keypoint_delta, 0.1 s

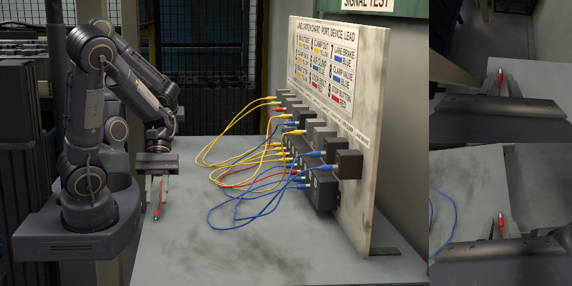R -150 484 1159, 2 76 -65, -100 -1 -3, 29. L -173 482 1864, -2 77 64, 100 0 4, 29. Base. Camera 532, 0 28 96, 100 0 0

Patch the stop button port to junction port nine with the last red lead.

R500522494501500501501500501 L501522510 B500500500
